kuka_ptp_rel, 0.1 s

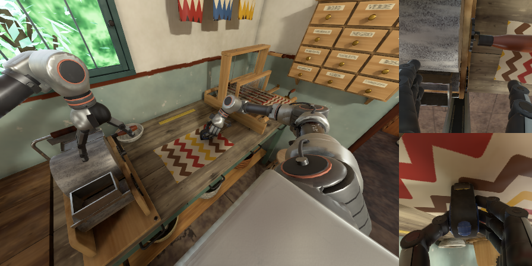R joints 49 76 -65 77 -62 60 15, 557 -478 923, 27 49 -83, -88 48 0, 27, tips 0 -24 145, 23 20 147, 0 20 146, -23 20 146. L joints 92 7 -71 70 -95 109 -28, 558 -17 1142, 0 0 -100, 0 -100 0, 126, tips 0 76 145, 23 -74 147, 0 -74 147, -23 -74 147. Torso joints 730. Base. Head -40 42. Camera 115 -53 1468, 58 -48 -66, -64 -77 0

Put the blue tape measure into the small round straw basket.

R: PTP_REL {A1 0.55, A2 0.44, A3 0.17, A4 0.71, A5 -0.38, A6 0.09, A7 1.47}
R: GRIP(11.6)
L: PTP_REL {A1 -0.02, A2 0.03, A3 0.00, A4 0.07, A5 0.00, A6 -0.01, A7 0.03}
